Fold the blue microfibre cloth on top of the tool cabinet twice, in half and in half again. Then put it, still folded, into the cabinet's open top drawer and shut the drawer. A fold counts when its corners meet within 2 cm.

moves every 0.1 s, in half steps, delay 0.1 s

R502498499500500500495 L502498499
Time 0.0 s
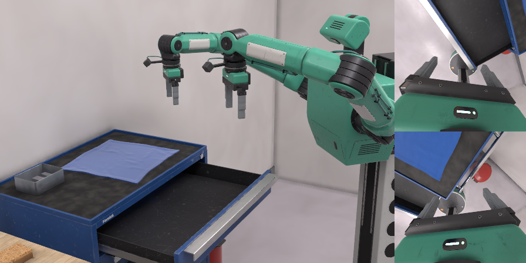C519 R473642749501600499475501597110e535600816 L527623641500600500475500597110e601582584

R485504480
R460512446500496500495
R441524420
R435532414501494502494
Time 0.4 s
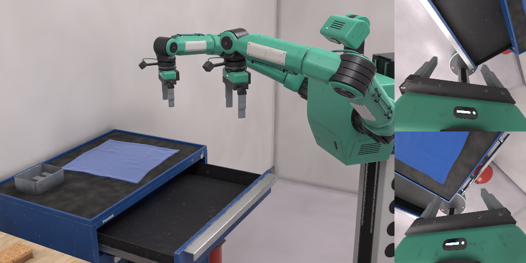C519 R467644742501600499473501596100e532600811 L527622641500600500475500597110e601582584

R436540417501494502500e461520391 L504500499
R442548424501494502492
R448560430501494502500
R453574437501494502494
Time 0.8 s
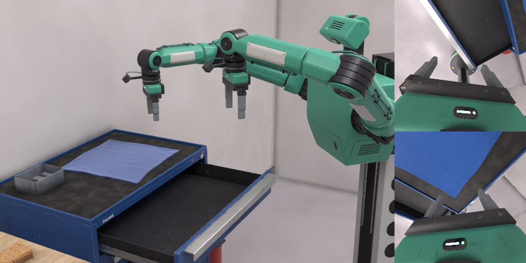C519 R454653725501600500470500595086e524604789 L527623641500600500475500597110e601582584

R462586453499494503500
R476596472499492503500e484550455
R490596488
R499588496
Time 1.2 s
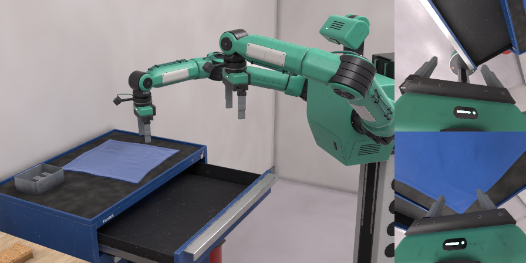C519 R447672716500600500465500594080e520614775 L527623641500600500475500597110e601582584

R503572501
R503550501
R503526501
R503508501
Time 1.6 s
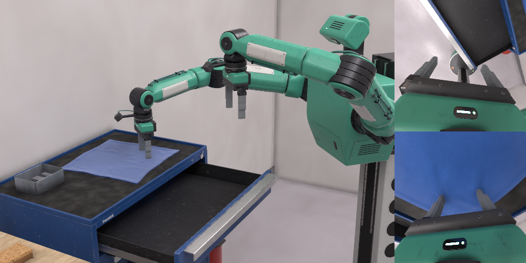C519 R446685716500600500465500594080e518622776 L527623641500600500475500597110e601582584

hold
hold
R517506507502504499500
R530506516502506499500
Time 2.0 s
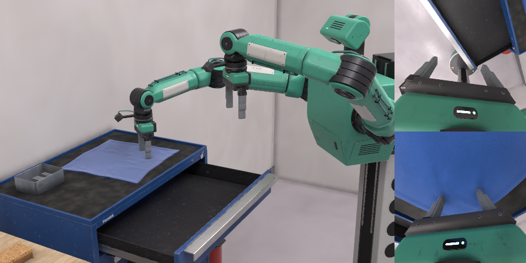C519 R447685716500600500465500594080e518622776 L528623641500600500475500597110e601582584

R540506521500508500500
R543506524499510498500e508488544
R546506525501512497500
R543500522502510499497
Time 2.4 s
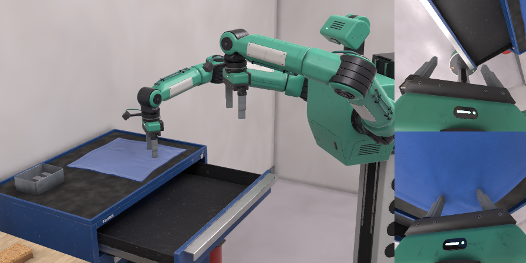C519 R454685720499600499471500596080e519620785 L528623641500600500475500597110e601582584

R528478514501506502500
R509452503498502507490
R497434470496502514490
R490434434495500518489e501468456
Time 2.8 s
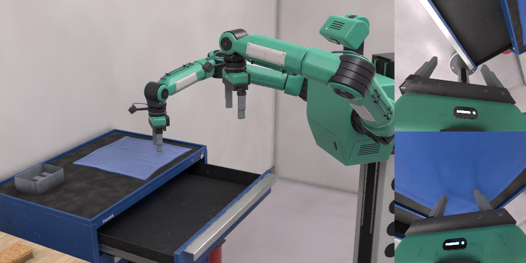C519 R458680721496600499475500597067e521616792 L527623641500600500475500597110e601582584

R486448408495500518500e497474430
R484466398497500516494
R485480394497500511500
R485486394497500511495
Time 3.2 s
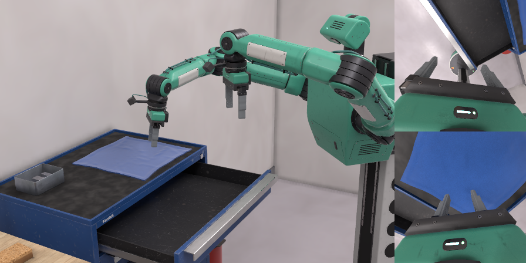C519 R454670702484599496475500597052e521611780 L528623641500600500475500597110e601582584

R487490393497500511500e502512392
R488490395497500509495e508512386
R488492395497500509500e514518380
R488494395497500509496e521528374
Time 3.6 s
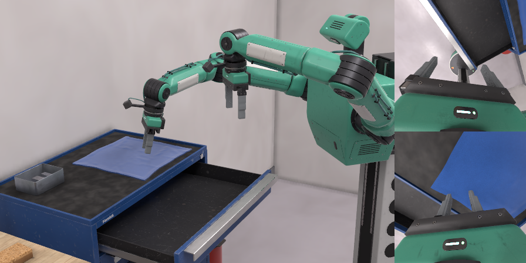C519 R451668680478597495476500597042e521612759 L527623641500600500475500597110e601582584

R487496401498500507500e534536368
R487498407498500507500
R494498435
R502500472
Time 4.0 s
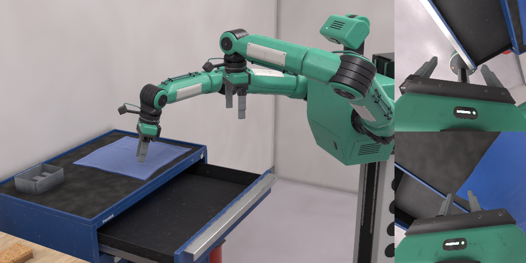C519 R448668659474596493475500597038e527618732 L527623641500600500475500597110e601582584

R501496502499500503500
hold
hold
R506518500500498500500
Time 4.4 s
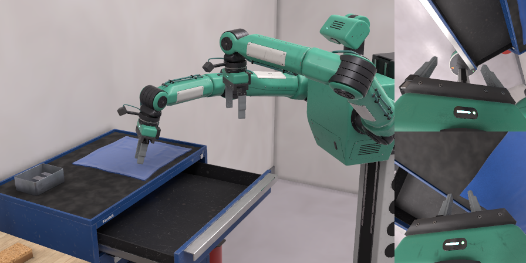C519 R447668658473596493476500597038e530620726 L527623641500600500475500597110e601582584

R510548497
R510568499501498497500
R508568504501498497500
R506558505499498498500
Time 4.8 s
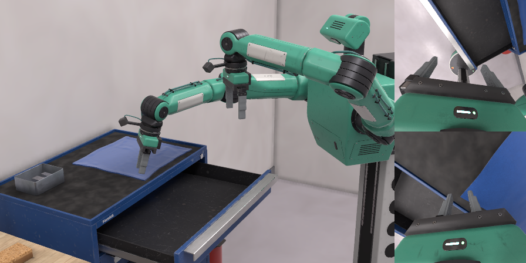C519 R448678656474596493474500597038e529624727 L528623640500600500475500597110e601582584

R504542505
R503522503
R505508503
hold
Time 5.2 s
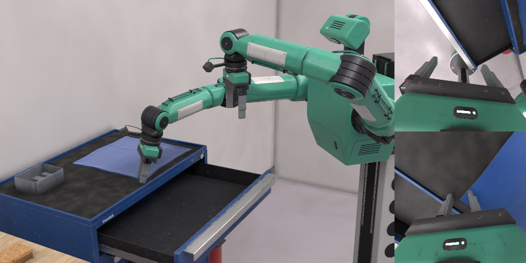C519 R448685657474596493474500596038e528629727 L528623641500600500475500597110e601582584

hold
hold
hold
R504508507499500498491
R504508511499500498481
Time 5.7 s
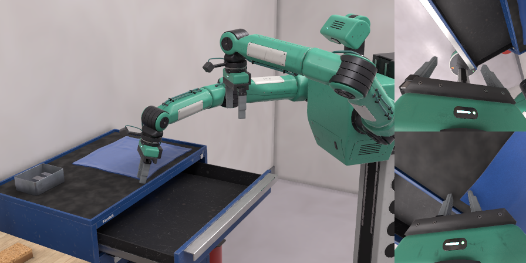C519 R448685657474596493474499596038e528629727 L528623641500600500475500597110e601582584

R502508512
R501508510497500499491
R500508515
R500508515500500500495
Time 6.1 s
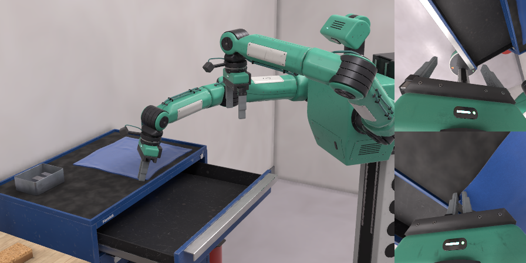C519 R448685658474596493474500596010e527628729 L528623641500600500475500597110e601582584

R500508515500500500495
R500508513
hold
R499502511499502498500e504500492
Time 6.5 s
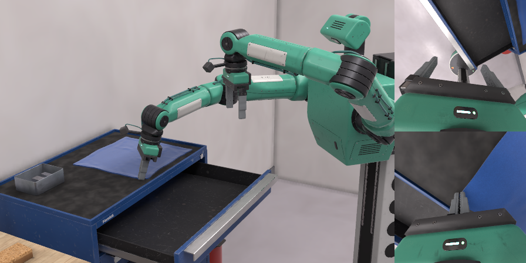C519 R448685660474596493473500596003e526628732 L528623641500600500475500597110e601582584

R500472519498512494500
R499438530498522492500
R504422539495530491500
R508428539493534492500
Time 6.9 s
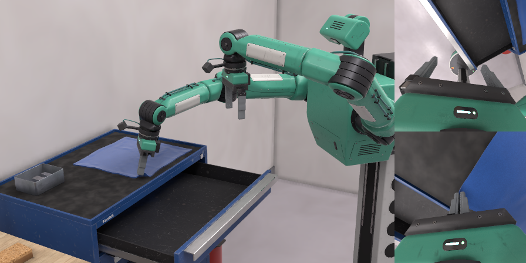C519 R447680663476597494481502598003e526624733 L527623641500600500475500597110e601582584

R511446536493536492500
R513462534494536494500
R517470532494536494500
R517470534494536494500e495476531
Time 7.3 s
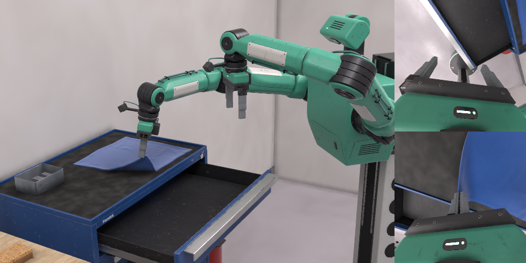C519 R449668670480598495506507600003e524617740 L528623641500600500475500597110e601582584

R520472536494536494500e498472532
R522472535494536495500e496476535
R522474535496538495500
R522478535496538493500
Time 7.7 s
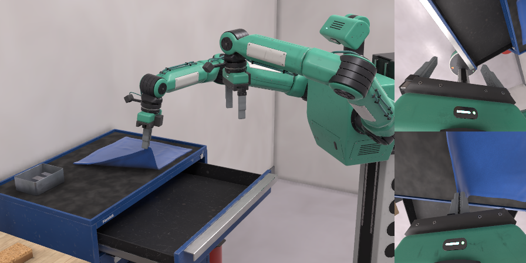C519 R452662676483598495532510594003e523611749 L528623641500600500475500597110e601582584

R519482532494536494500
R518482530494536495500
R518484530496536495500
R520484529496538495500e500486519
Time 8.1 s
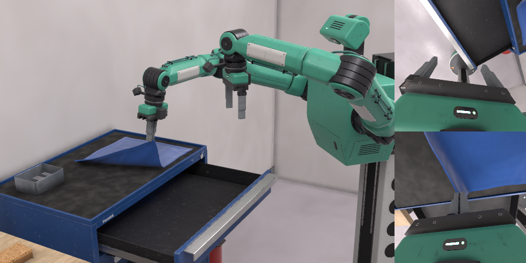C519 R455659683486599496557512582003e523607757 L527623641500600500475500597110e601582584

R517484528496538495500e505484522
R519484527497536497500
R520488529497536497500
R520488529496538495500
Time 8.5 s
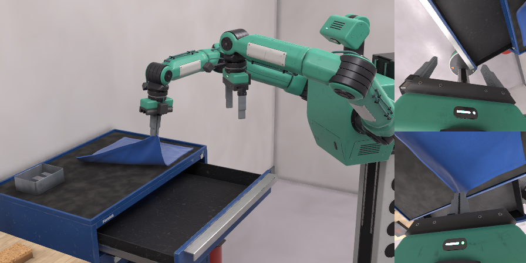C519 R459656688488599497577511563003e523603763 L528623641500600500475500597110e601582584

R518490530496538495500
R519490527497536497500
R519492527497536497500
R519494527496538495500e505488522
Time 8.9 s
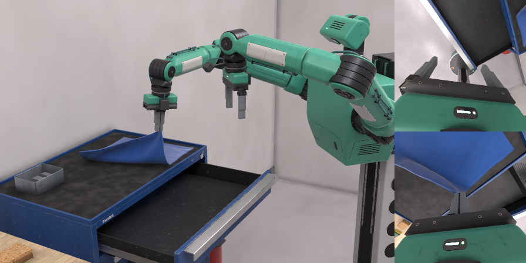C519 R463654694490599498591510540003e524601770 L527623641500600500475500597110e601582584

R520498531498538494500
R525500532499536496500
R527502533499536496500
R527504533499538496500
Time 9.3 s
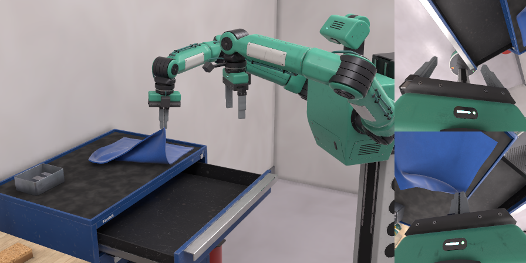C519 R467654700493600498599508514003e525598776 L527623641500600500475500597110e601582584

R527504533498538494500
R527506533499538496500
R529510537499538496500
R529516539501536496500e508496533
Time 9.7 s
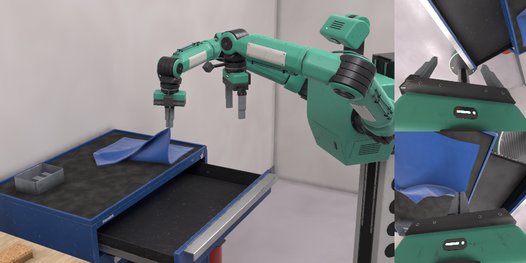C519 R472655706495600499599505487003e526596784 L527623641500600500475500597110e601582584

R527526538500532494500e505500528
R527534533500526494500e507492521
R525536532500522494500e521456502
R515522522501514497500e524452488
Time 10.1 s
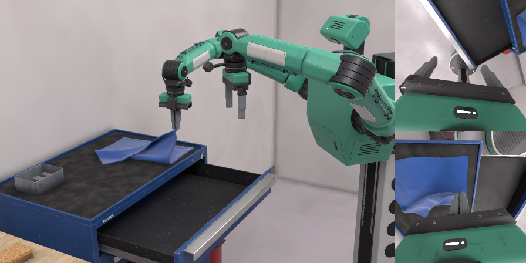C519 R477660714499600500593501464003e528595791 L527623641500600500475500597110e601582584

Re511476488
R504498501
hold
hold
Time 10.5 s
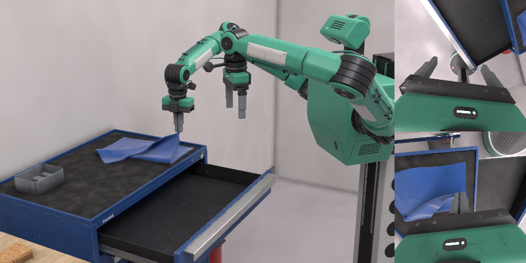C519 R479663716500600500591500459003e532588791 L528623641500600500475500597110e601582584

hold
R504496501
R505496503
hold
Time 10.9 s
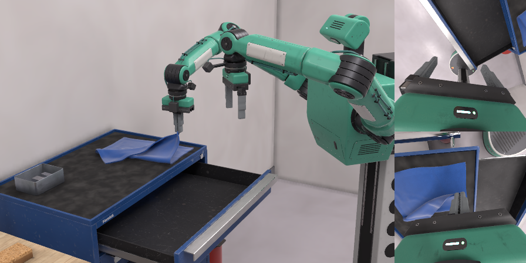C519 R479663716500600500591500459003e532588791 L527623641500600500475500597110e601582584

hold
hold
hold
R513526515500494500500
R524554528500490500500
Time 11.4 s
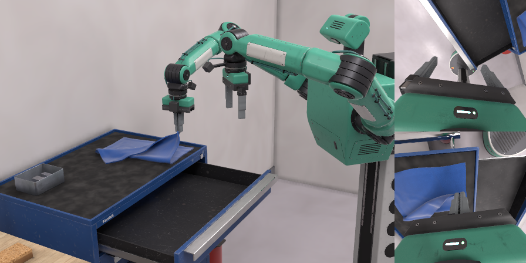C519 R479663716500600500591500459003e532588791 L527623641500600500475500597110e601582584

R525568534500490500500
R520560529500492500500e495522523
R516554524e494520514
R512548519500498500511e495518510
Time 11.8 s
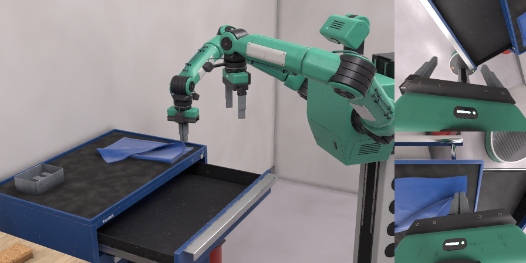C519 R484677723500600500594500466003e531592797 L527623641500600500475500597110e601582584

R508528512
hold
hold
hold
hold
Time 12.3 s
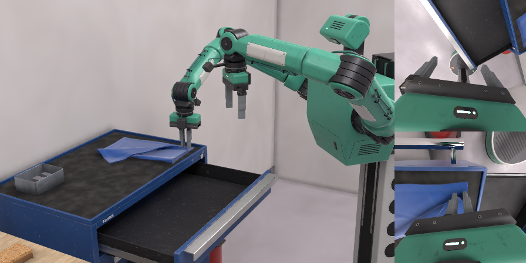C519 R485682725500600500594500466014e531594799 L527623641500600500475500597110e601582584

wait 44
R503498501500500500514
R503496501
R503492501500502500514
R502484499
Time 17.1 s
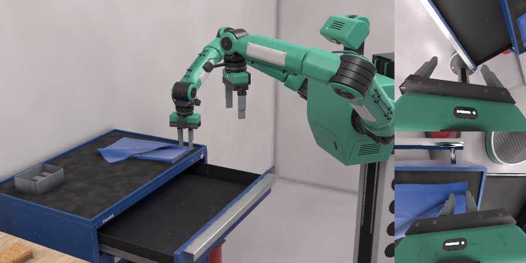C519 R485682725500600501594500466028e531594799 L527623641500600500475500597110e601582584

R500474500
R501450502500498500500
R501428502501494502500
R497436497500484506500e512476498
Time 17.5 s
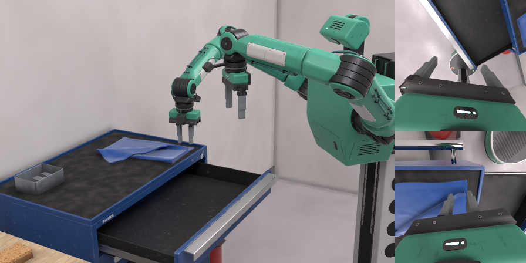C519 R485676725500600501594500466033e532592800 L527623641500600500475500597110e601582584

R489460493501472510500
R479476488504464511500
R467480483506462513500
R458480480506462513500
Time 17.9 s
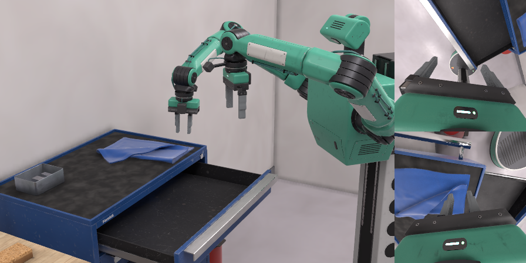C519 R482667723494600501598506483033e534589799 L528623641500600500475500597110e601582584

R451480478506464513503
R444482476508464512500e486506456
R441486473509464514500
R437486472509464514500
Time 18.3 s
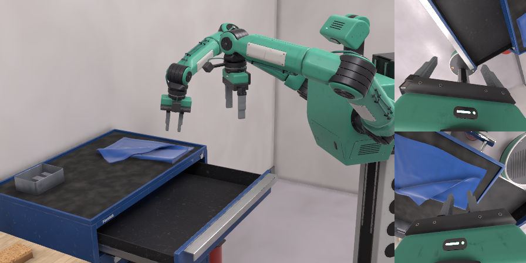C519 R472663719485599503598515510033e531590793 L527623641500600500475500597110e601582584

R437488472510464512500
R435490474510464512500
R437492474511464513500e486518448
R440494477512464513500
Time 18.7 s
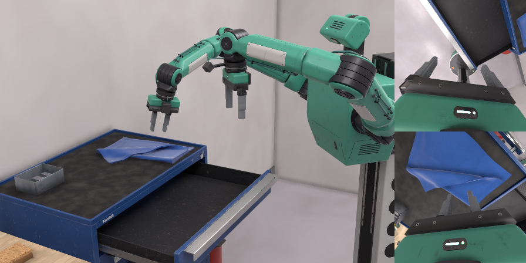C519 R458661713476597505591521536036e528593783 L527623641500600500475500597110e601582584

R447496477512464513500
R449498478514466512500
R449498478514466512500
R449502478516466512500
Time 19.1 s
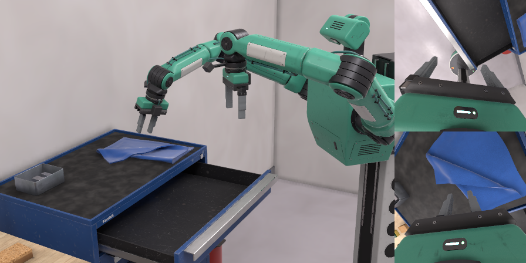C519 R446660708466594506576524560036e526596774 L528623641500600500475500597110e601582584

R451502478516466512500e492524450
R451506478516466512500
R451506478517468514500 L503498501
R452510480519468513500
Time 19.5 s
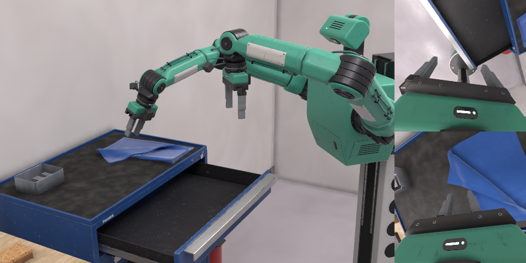C519 R435661703457590508557520579036e524601765 L527623641500600500475500597110e601582584

R450508480520468510500
R450512480520468510500
R451514478521468512500
R452516480523470512500
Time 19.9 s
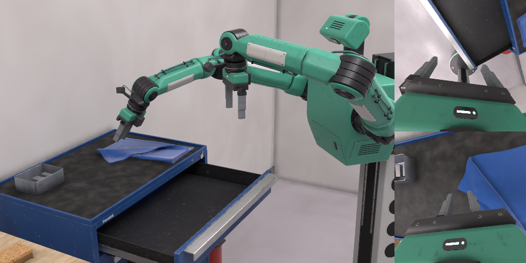C519 R424664699449585509536511593036e523609755 L527623641500600500475500597110e601582584

R454516481522472510500
R473510488513482507500
R492502496
hold
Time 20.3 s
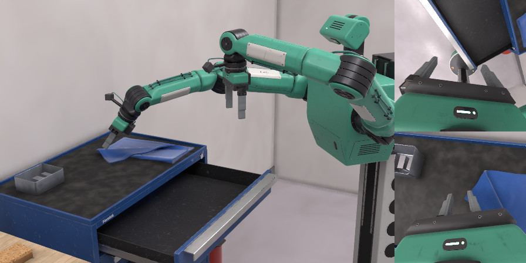C519 R414667695442581510517500598036e523619743 L527623640500600500475500597110e601582584

hold
R504498505
hold
hold
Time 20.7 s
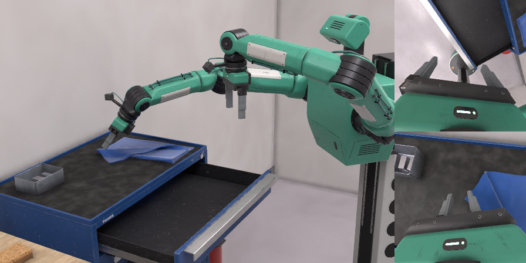C519 R414667695442580510517500599036e523619743 L528623641500600500475500597110e601582584

R506500505
hold
hold
hold
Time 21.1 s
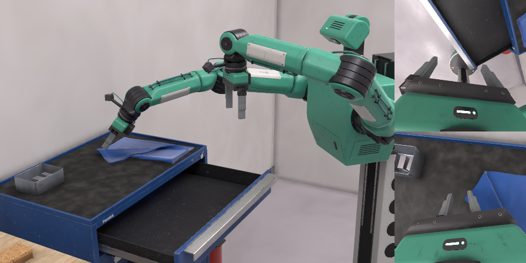C519 R414667695442580510517500599036e523619744 L527623641500600500475500597110e601582584

hold
R509528514500506500500
R510556524499512498500
R508572525499512498500
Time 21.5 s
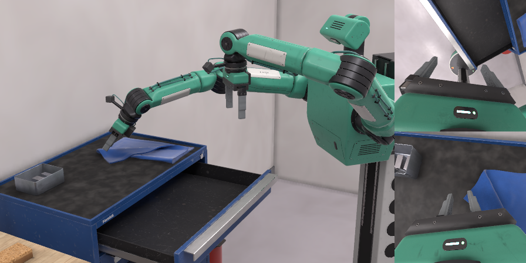C519 R415671696442581512520500598036e523619744 L528623641500600500475500597110e601582584

R504566513499510498500
R506552506
R507534502
R506516505
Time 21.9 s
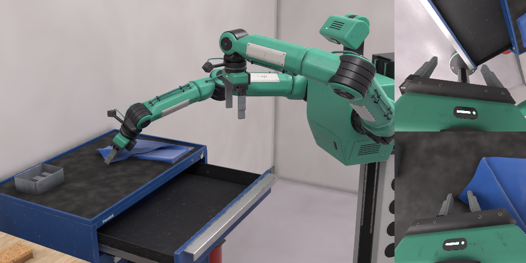C519 R415684698444581515525500597036e521626745 L527623641500600500475500597110e601582584

R506510505500500500492
R504510507
R503510510499500498483
R504510511
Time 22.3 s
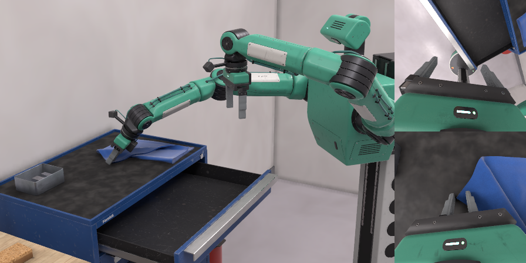C519 R416684699443581516526499597020e521626746 L528623641500600500475500597110e601582584

R506510511499500498491
R507510515
R506510513497500499495
R505510515499500498495
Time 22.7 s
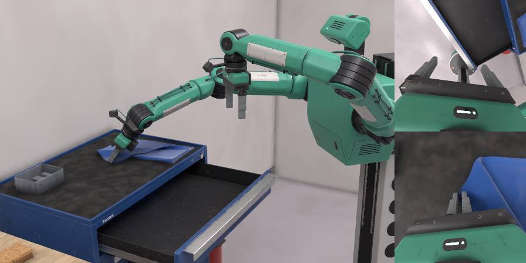C519 R416684701443581516526499597003e521625748 L528623641500600500475500597110e601582584

R504510513
hold
R505504509499500496500
R516474512501494489500
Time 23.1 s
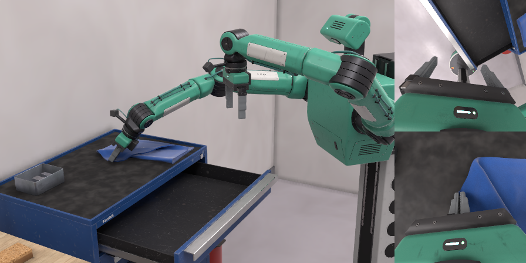C519 R416684702443581515525500597003e520624751 L528623641500600500475500597110e601582584

R528438516500488481500
R538410521501482477500e502450527
R541410525502480474500e505456522
R533428525505474477500e501472516
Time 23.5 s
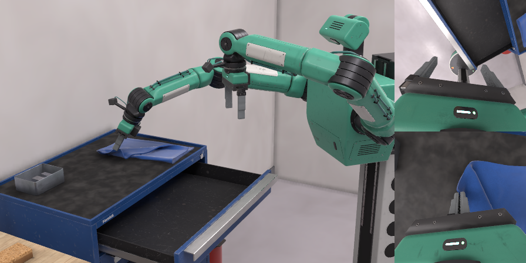C519 R422672705453588511516496599003e520617756 L527623641500600500475500597110e601582584

R523452526509468481500e500486515
R517466532512464484500
R515466539510464484500
R515466546508464485500
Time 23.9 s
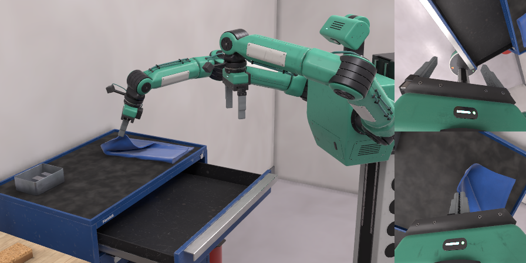C519 R426662711463593507492489599003e521611762 L527623641500600500475500597110e601582584

R512470551508464487500
R509478549508464487500
R504486547507464487500
R501494544507464487500
